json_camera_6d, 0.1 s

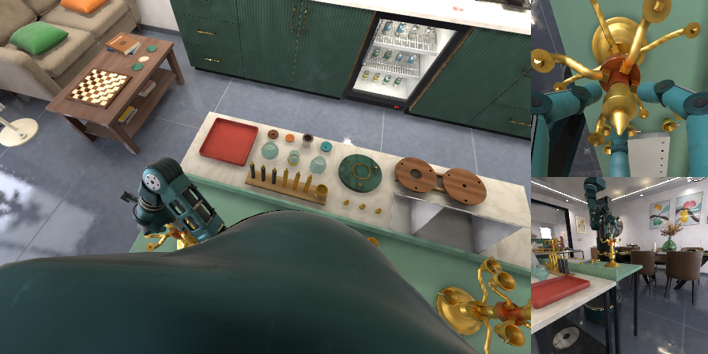R -283 139 694, 0 46 89, 81 -52 27, 40, tips 0 -28 152, 25 14 152, -25 14 152. Base. Camera 1719, 0 -46 -89
{"arm": {"position": [-0.283, 0.139, 0.694], "rotation": [-0.591, -0.718, 0.368, 0.807, -0.523, 0.274], "gripper": 0.040, "thumb": [0.000, -0.028, 0.152], "index": [0.025, 0.014, 0.152], "middle": [-0.025, 0.014, 0.152]}, "base": [0.000, 0.000, 0.000]}

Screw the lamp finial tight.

{"arm": {"position": [-0.282, 0.139, 0.694], "rotation": [-0.588, -0.719, 0.370, 0.809, -0.521, 0.272], "gripper": 0.038, "thumb": [0.000, -0.026, 0.152], "index": [0.023, 0.013, 0.152], "middle": [-0.023, 0.013, 0.152]}, "base": [0.000, 0.000, 0.000]}
